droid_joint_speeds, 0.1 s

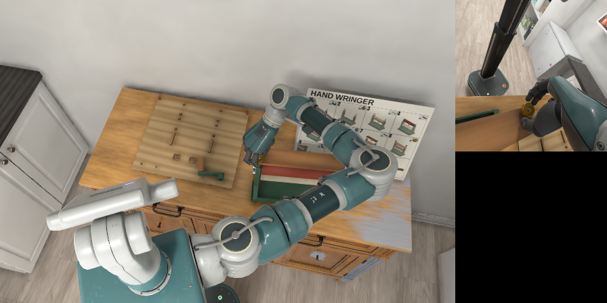R joints 84 82 -98 97 124 -85 -106, 374 -348 260, -1 1 -100, -43 90 1, 32, tips 15 23 124, 24 70 125, 6 70 125, -10 40 66, -21 39 60. Torso joints 885. Base. Camera -107 -113 1256, 47 -13 -88, -30 -95 -2

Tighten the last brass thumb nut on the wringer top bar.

[0.68, -0.48, -0.79, 0.00, -0.37, -0.69, -1.42, 0.67, 0.000, 0.000, 0.000, 0.000, 0.000, 0.000, 0.000, 0.000, 0.000, 0.000, 0.000, 0.000, 0.000, 0.000, 0.000, -0.008, 0.000, 0.000, 0.00]
